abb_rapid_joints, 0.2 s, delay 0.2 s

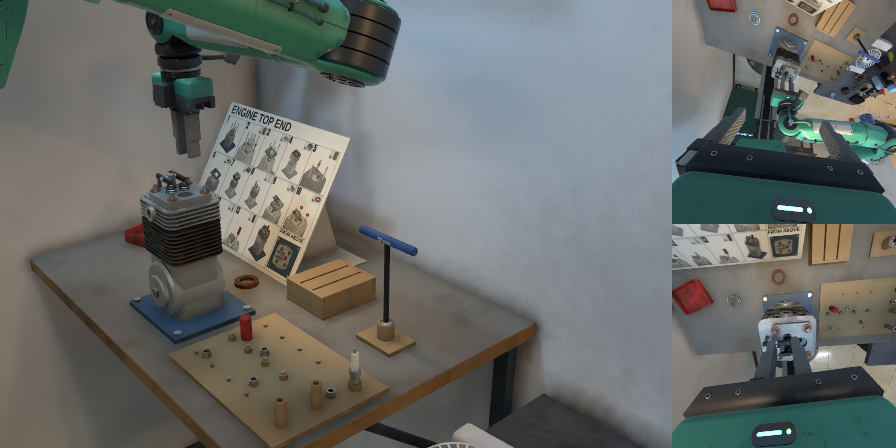R joints 65 35 -87 122 66 -91 -85, 426 -93 281, 1 0 -100, -15 -99 0, 22. L joints 112 -3 -119 51 -27 103 -135, 604 -59 558, -55 -7 -83, -1 -100 9, 110. Torso joints 821. Base. Camera -347 -987 610, 74 56 -38, 60 -80 -1
T_ROB_R: MoveAbsJ [64.9,34.7,-86.8,122.2,66.1,-91.3,-85.1], vmax, fine, tool0;
T_ROB_R: g_MoveTo 21.7;
T_ROB_L: MoveAbsJ [111.6,-3.4,-119.0,50.5,-27.1,102.8,-134.9], vmax, fine, tool0;
T_ROB_L: g_MoveTo 110.0;
Set_torso [821.0];
Set_base [0.0,0.0,0.0];

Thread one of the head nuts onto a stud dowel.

T_ROB_R: MoveAbsJ [56.4,47.0,-87.2,132.6,58.1,-89.5,-62.7], vmax, fine, tool0;
Set_base [0.1,0.1,0.0];
